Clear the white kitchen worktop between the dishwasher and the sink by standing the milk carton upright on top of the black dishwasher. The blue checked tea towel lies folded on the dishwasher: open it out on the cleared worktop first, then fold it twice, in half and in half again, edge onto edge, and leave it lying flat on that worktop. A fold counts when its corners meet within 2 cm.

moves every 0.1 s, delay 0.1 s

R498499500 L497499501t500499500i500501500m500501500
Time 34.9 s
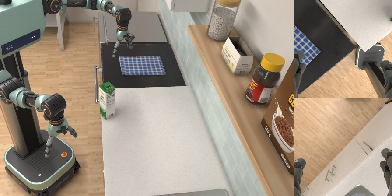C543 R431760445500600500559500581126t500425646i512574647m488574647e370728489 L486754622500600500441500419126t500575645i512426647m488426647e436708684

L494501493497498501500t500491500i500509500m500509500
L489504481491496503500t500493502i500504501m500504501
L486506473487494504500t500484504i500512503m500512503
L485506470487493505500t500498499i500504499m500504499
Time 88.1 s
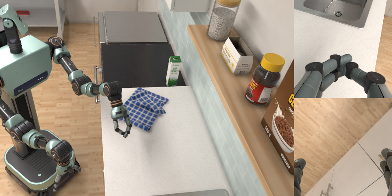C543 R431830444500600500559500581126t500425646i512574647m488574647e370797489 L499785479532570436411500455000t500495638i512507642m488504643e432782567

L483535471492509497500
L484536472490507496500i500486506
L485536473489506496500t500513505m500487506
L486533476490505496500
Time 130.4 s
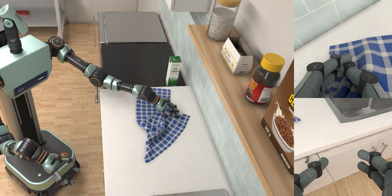C543 R444797429580557484480500402050t500466646i512533647m488533647e346811479 L575817556586547479461533414000t500491640i512506644m488503643e452791601

L499475500t500495497i500506496m500506497
L498476501t500492495i500509495m500508496
L498482501t500490493i500511493m500511494
L498490501t500487491i500514492m500513493
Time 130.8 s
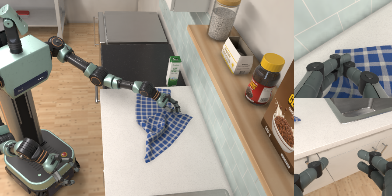C543 R444797429580557484480500402050t500466646i512533647m488533647e346811479 L575808556586547479461533414000t500491640i512506644m488503644e453790601

L498496501t500485489i500516490m500515491
Lt500515505i500490503m500493503
hold
hold
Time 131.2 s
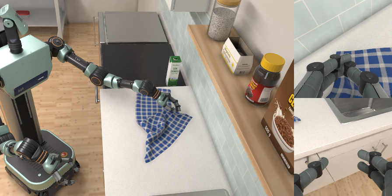C543 R444797429580557484480500402050t500466646i512533647m488533647e346811479 L575807556586547479461533414000t500493640i512505644m488502644e453790601

L499498501i500491503m500493503
Lt500512505
hold
Lt500513505m500492503
Li500490504
hold
Li500489504m500491503
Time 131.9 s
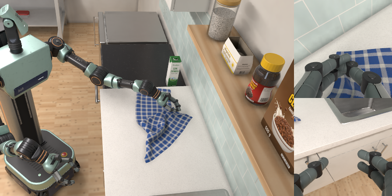C543 R444797429580557484480500402050t500466646i512533647m488533647e346811479 L575806556586547479461533414000t500494639i512505643m488502644e453789601

Lt500513506
Lt500514505m500490504
hold
Li500488504
Lm500489505
Lt500514506i500487505
Lm500488505
Lt500515505
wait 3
Lt500515505
hold
hold
Lt500515506
Lt500515505m500486506
Lt500514505i500486506m500486506
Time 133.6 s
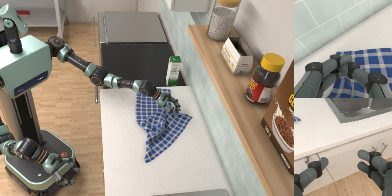C543 R444797429580557484480500402050t500466646i512533647m488533647e346811479 L575806556586547479461533414000t500497637i512507642m488506642e453789601

L497499500499499500500
L496499498499498501500t500516505i500481507m500481507
L493500496498496501500t500517505i500479507m500480507
L490500492497494502500t500527505i500469507m500471507
L486501489496492503500t500521506i500476508m500476508
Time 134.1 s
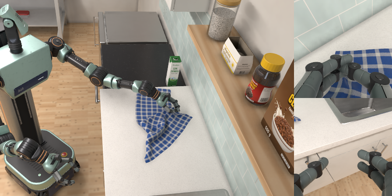C543 R444797429580557484480500402050t500466646i512533647m488533647e346811479 L574807555586548481464531412000t500498636i512508641m488507641e452790599

L483500485494489504500t500528507i500471508m500473508
L482502485494488505500t500536508i500465510m500460510
L483502485495489504500t500538508i500458510m500461510
L485504488496491503500t500534506m500466508
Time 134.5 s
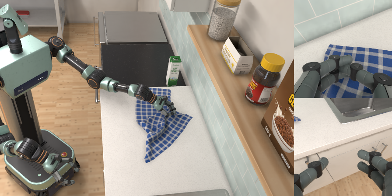C543 R444797429580557484480500402050t500466646i512533647m488533647e346811479 L568808549585552490476522405000t500507637i512501641m488500641e449790593

L490506492496493502500t500512501i500482501m500484501
L493507496497495502500t500503501i500493499m500493499
L496509498t500499501i500498499
L498511500t500498501m500500499
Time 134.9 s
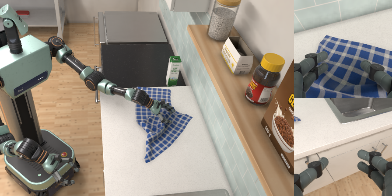C543 R444797429580557484480500402050t500466646i512533647m488533647e346811479 L563811544584555497486516402057t500539643i512465648m488465649e447789589

L498510501i500501499
L498510502t500498501m500501500
L499508502t500502501
L499506502t500493499i500507498m500508498
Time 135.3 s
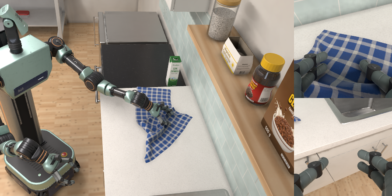C543 R444797429580557484480500402050t500466646i512533647m488533647e346811479 L563816544583555497486515402055t500537644i512466647m488465648e447790589

L499503501t500485497i500514497m500514497
L498503501t500480496i500516497m500517496
Lt500486497m500513497
L498502501t500494500i500506500m500509499
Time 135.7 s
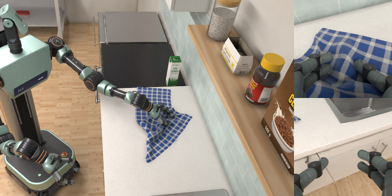C543 R443797429580557484480500402050t500466646i512533647m488533647e346811479 L563818544584555497486516402032t500525643i512477645m488474645e447790589

Lt500500502
Lt500503502i500500501m500502501
Lt500503502i500499501m500502501
L497502502500500501500
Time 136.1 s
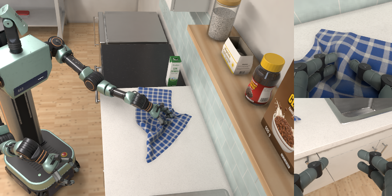C543 R443797429580557484480500402050t500466646i512533647m488533647e346811479 L563818544584555497486516402022t500520643i512482645m488479645e447790589

L495502503500500502500t500502501i500499501m500501501
L491502507500499505500t500502501
L485502511500499507500
L482502513500499509500
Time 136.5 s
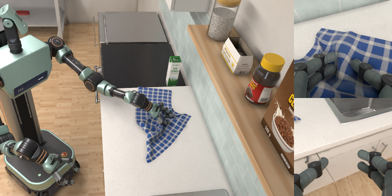C543 R444797429580557484480500402050t500466646i512533647m488533647e346811479 L561817545582557498486516402025t500523645i512481646m488480646e446792589

L480502514500499510500
L480503513500498510500
L479503513500498510500
L479503514500499510500
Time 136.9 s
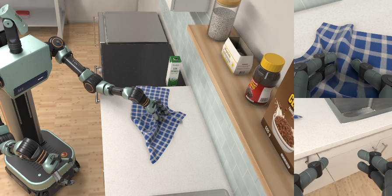C543 R444797429580557484480500402050t500466646i512533647m488533647e346811479 L554817551574567499486514402026t500524645i512481646m488480646e445798592

L479503515500499511500
L481503514500498511500
L482503513500499510500i500499501
L484503511500499508500
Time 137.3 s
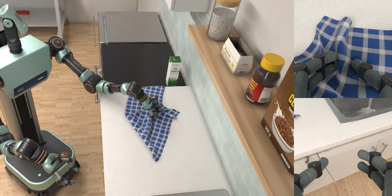C543 R444797429580557484480500402050t500466646i512533647m488533647e346811479 L545817556564577501486512402026t500524645i512481646m488481646e444801595

L489503508500499506500
L493501505
L498498503500500502500i500501500
L501491502
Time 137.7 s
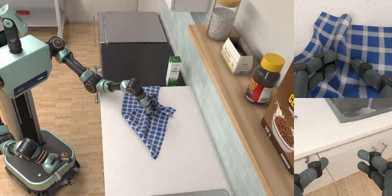C543 R444797429580557484480500402050t500466646i512533647m488533647e346811479 L540817559558581501486512402026t500524645i512480647m488481646e444802597

L503483502
L507478503500501500500t500502501i500494500m500494501
L511478505499503500500t500510500i500486500m500486500
L517483507499505499500t500510500i500487500
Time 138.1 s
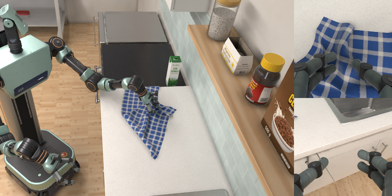C543 R444797429580557484480500402050t500466646i512533647m488533647e346811479 L542812560557582501485512402027t500524645i512480647m488480646e447798597

L522490509499508498500
L524494510498510498500
L524496512498510498500m500499500
L519497510498508498500
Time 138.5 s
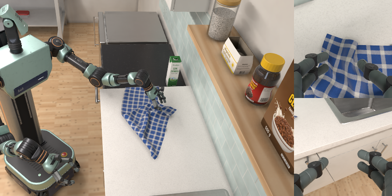C543 R444797429580557484480500402050t500466646i512533647m488533647e346811479 L552807563558581493474510404050t500534645i512467647m488467646e452790600

L513497507499506498500
L507498503499503498500
hold
hold
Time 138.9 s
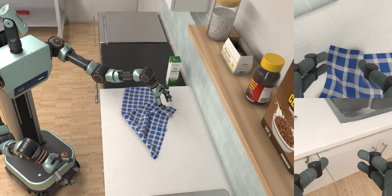C543 R444797429580557484480500402050t500466646i512533647m488533647e346811479 L559806566559580486466509406050t500534645i512467647m488467646e455786604

L498498501500500500500
hold
L500500500t500499500i500501500m500501500
L501504500
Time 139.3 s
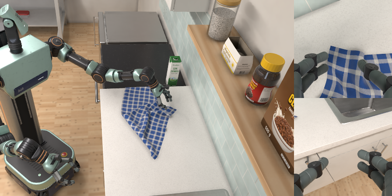C543 R444797429580557484480500402050t500466646i512533647m488533647e346811479 L559806566559579486466509406050t500534645i512467647m488467646e455787604

L502508499500500501500
L504513498501500502500
L505515498
L505517498500500501500
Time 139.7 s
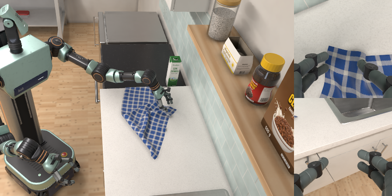C543 R444797429580557484480500402050t500466646i512533647m488533647e346811479 L561811565558581487466509407049t500533645i512468647m488468646e456784603

L503515499500500501500
L501511500
L500507500
L498503500
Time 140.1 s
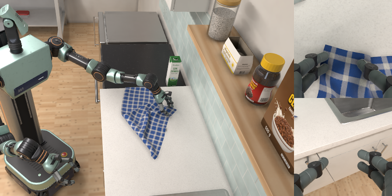C543 R444797429580557484480500402050t500466646i512533647m488533647e346811479 L563818564557581487466509407049t500533645i512468647m488468646e456781602

L498501501t500495500i500505500m500505500
L498501501501500500500
Li500505500
L498501500501500500500t500495500i500505500m500505500
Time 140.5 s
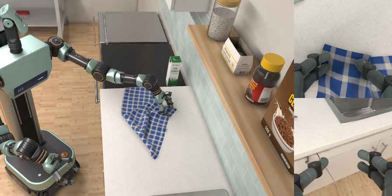C543 R444797429580557484480500402050t500466646i512533647m488533647e346811479 L563818564557581488466510407042t500530645i512471647m488470646e456781601

L498502500502500500500t500495500i500506500m500505500
hold
L497502501502500499500t500495500i500506500m500505500
L498502502502500499500t500495500i500506500m500505500
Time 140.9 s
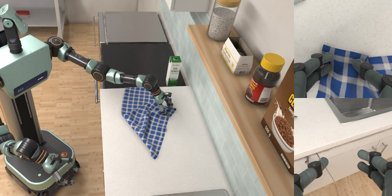C543 R443797429580557484480500402050t500466646i512533647m488533647e346811479 L563818564557581489466512407033t500525645i512477647m488474646e456780600

L498502502503500500500i500506500m500505500
L498502503504500499500t500496500i500506500m500505500
L498502502504500499500t500496500i500506500m500505500
L498502502504499499500t500496500i500506500m500505500
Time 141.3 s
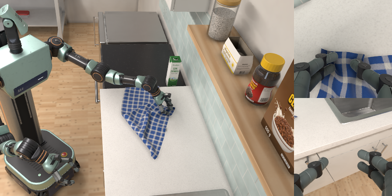C543 R444797429580557484480500402050t500466646i512533647m488533647e346811479 L563818564559580492465516408022t500520645i512484647m488479646e455781600

L498503502504499499500t500496500i500506500m500505500
L498503502504500499500t500496500i500506499m500505500
Lt500496501i500506500m500505500
L498503503502500500500t500496501i500505500m500505500
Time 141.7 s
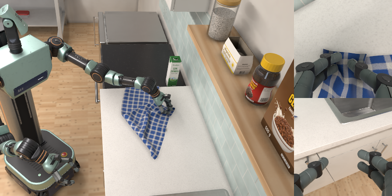C543 R444797429580557484480500402050t500466646i512533647m488533647e346811479 L563818564561580496466522408011t500516645i512491647m488485647e455781598

Lt500496500i500505500m500505500
Lt500495500i500506500m500506500
L498502502t500495500i500506500m500506500
L498500501t500495500m500506500
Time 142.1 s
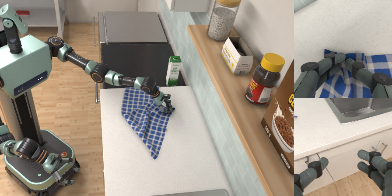C543 R444797429580557484480500402050t500466646i512533647m488533647e346811479 L563818564561579497466523409001t500511645i512497647m488488647e455781598

L498500501t500495500m500507499
L498499501t500494500m500508499
Lt500494500m500508499
Lt500494499m500507499
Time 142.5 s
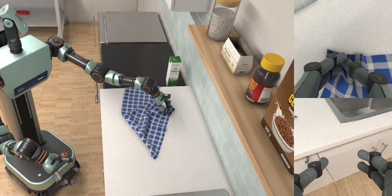C543 R444797429580557484480500402050t500466646i512533647m488533647e346811479 L563817564560580498466523409000t500507647i512498648m488493648e455781598

Lt500491496i500507497m500507497
Lt500480488i500516491m500517491
Lt500470479i500525485m500525485
L498500501t500470479i500526484m500525485
L498496501t500478486i500520488m500517490
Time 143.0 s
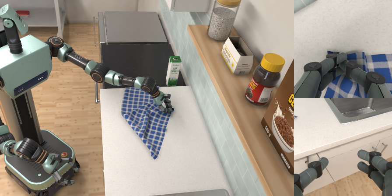C543 R444797429580557484480500402050t500466646i512533647m488533647e346811479 L563817564560580498466523409000t500500644i512499647m488499645e455781598

L498491501t500479486i500518489m500518490
L498483501t500485491i500513493m500512494
L498475501t500488493i500510494m500509495
L498475501t500487492i500511494m500510495
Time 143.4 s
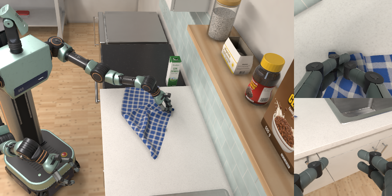C543 R444797429580557484480500402050t500466646i512533647m488533647e346811479 L563814564560580498466523409000t500497643i512504645m488502644e455780598

L498481501
L499490501t500486491i500512493m500511494
L499495501t500485491i500513493
Lt500485490i500513492m500512493
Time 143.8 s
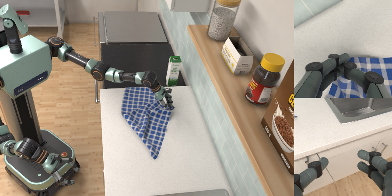C543 R444797429580557484480500402050t500466646i512533647m488533647e346811479 L563807564560580497466523409000t500498643i512503645m488501645e456776597

Lt500484490i500514492
Lt500483489m500513493
hold
Li500515491m500514492
L497498501500501500500t500482488
L494495499499503501500t500481487i500516490
L491491497497507501500m500515491
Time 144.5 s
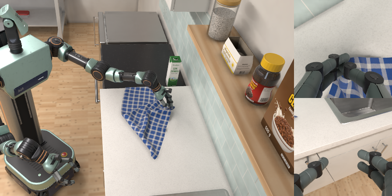C543 R444797429580557484480500402050t500466646i512533647m488533647e346811479 L563806564560580497466523409000t500497643i512503645m488502644e456776597

L486485494495513502500i500517490
L481481492493518503500t500479485i500518489m500517490
L479476490491521504500t500477483i500520487m500519489
L476475488491523504500
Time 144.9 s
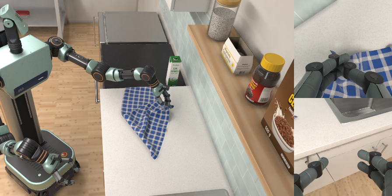C543 R444797429580557484480500402050t500466646i512533647m488533647e346811479 L557801561556581481449515415000t500497643i512503645m488502644e456782602

L473474486491523503500
L470476484492521503500t500477483m500517489
L466476482493520502500
L462477479494519500500
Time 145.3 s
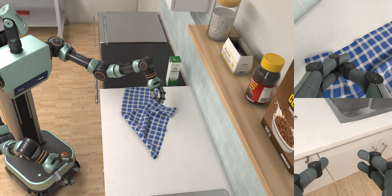C543 R444797429580557484480500402050t500466646i512533647m488533647e346811479 L546790554541579455424503435000t500497642i512504644m488504643e457783607

L460478478494517499500t500508503i500494502m500492503
L459479477495516499500t500509503i500492502
L458480476495516498500
L458484476495516498500
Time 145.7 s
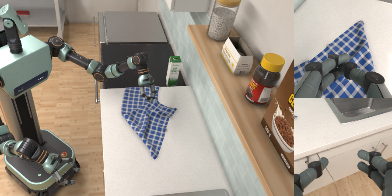C543 R444797429580557484480500402050t500466646i512533647m488533647e346811479 L529781544528574439410500457000t500499643i512502645m488501644e456787607

L458488476495516499500
L457492474494517500500t500504501i500497501m500497501
L457496475494517500500t500505502i500496502m500496502
L457500475494517500500t500507502i500494502m500494502
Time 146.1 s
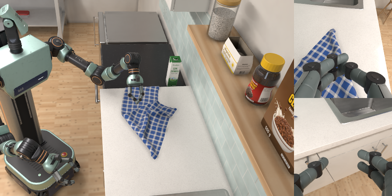C543 R444797429580557484480500402050t500466646i512533647m488533647e346811479 L510776533514569428402500481000t500499642i512501644m488501644e453792603

L457502474494516500500
L457505474494516500500
L459509475495515500500t500506502
L460514476495513501500
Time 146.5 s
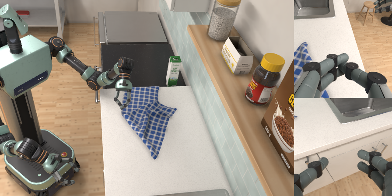C543 R444797429580557484480500402050t500466646i512533647m488533647e346811479 L490777521495562421400500506000t500499641i512501644m488501644e447798598

L461520477495512501500
L462522478494511501500t500507502i500493503m500493503
L462523477494511502500
L464524478495512502500
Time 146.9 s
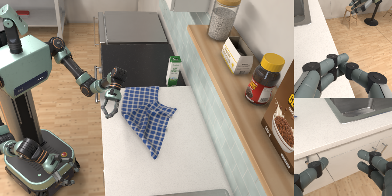C543 R444797429580557484480500402050t500466646i512533647m488533647e346811479 L472785510480555419403500524000t500499641i512501644m488501644e437807592

L467525480495513502500t500507501i500492503m500492503
L470526481495515502500t500508502m500492504
L472527483494517503500t500508502m500491504
L475527484494517503500i500491504m500491504
